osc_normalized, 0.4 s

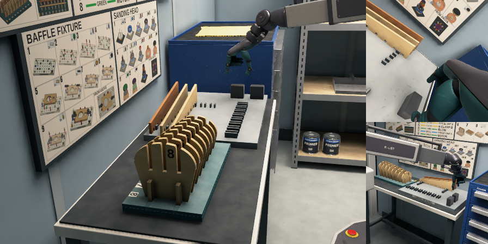R 660 -346 132, 0 1 -100, 99 -11 0, 41, tips 15 7 122, 15 89 122, 6 36 87, -9 31 79, -18 32 70. Base. Camera 625 1204 518, 16 -92 -36, -99 -15 -4

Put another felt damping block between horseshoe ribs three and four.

[-0.014, -0.061, -0.156, 0.000, 0.000, 0.000, 0.13, 0.000, 0.000, 0.000, 0.000, 0.000, 0.000, 0.000, 0.000, 0.000, 0.000, 0.000, 0.000, 0.000, 0.000, 0.000, 0.000, 0.000, 0.000]
